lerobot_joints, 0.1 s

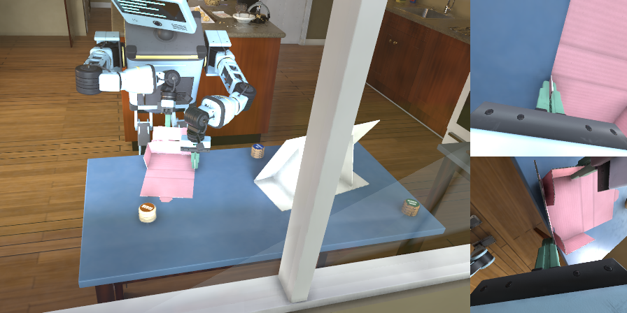R joints 125 15 -94 121 69 -98 27, 438 -25 87, 41 -9 -91, 89 -19 42, 0. L joints 108 12 -77 69 74 -94 42, 604 63 15, 0 0 -100, -21 -98 0, 1. Torso joints 330. Base. Camera 1890 -167 882, -81 25 -53, 24 97 8
{"right_j1.pos": 125.3, "right_j2.pos": 15.0, "right_j3.pos": -93.9, "right_j4.pos": 120.8, "right_j5.pos": 68.8, "right_j6.pos": -97.6, "right_j7.pos": 27.1, "right_grip.pos": 0, "left_j1.pos": 108.3, "left_j2.pos": 12.5, "left_j3.pos": -76.8, "left_j4.pos": 68.6, "left_j5.pos": 73.7, "left_j6.pos": -94.0, "left_j7.pos": 42.0, "left_grip.pos": 1, "t1.pos": 329.8, "forward.pos": 0.0, "left.pos": 0.0, "turn_left.pos": 0.0}

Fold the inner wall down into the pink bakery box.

{"right_j1.pos": 125.5, "right_j2.pos": 15.4, "right_j3.pos": -93.8, "right_j4.pos": 120.3, "right_j5.pos": 68.9, "right_j6.pos": -97.3, "right_j7.pos": 26.1, "right_grip.pos": 0, "left_j1.pos": 108.3, "left_j2.pos": 12.5, "left_j3.pos": -76.8, "left_j4.pos": 68.6, "left_j5.pos": 73.7, "left_j6.pos": -94.0, "left_j7.pos": 42.0, "left_grip.pos": 2, "t1.pos": 329.8, "forward.pos": 0.1, "left.pos": 0.0, "turn_left.pos": 0.0}
